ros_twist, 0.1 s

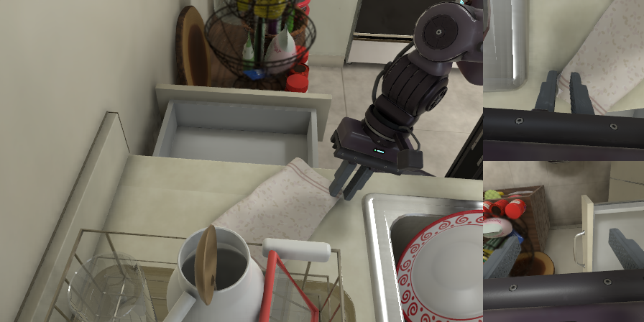R 376 9 1113, 0 0 -100, 0 100 0, 110. L 403 401 937, 30 19 -94, 95 0 30, 16. Camera 536 825 1490, 5 -65 -76, -100 -9 1

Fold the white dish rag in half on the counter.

right_twist: {linear: {x: -0.004, y: -0.001, z: 0.002}, angular: {x: 0.00, y: 0.00, z: 0.00}}
right_gripper: {position: 0.110}
left_twist: {linear: {x: -0.008, y: -0.020, z: 0.120}, angular: {x: 0.03, y: 0.03, z: 0.26}}
left_gripper: {position: 0.027}
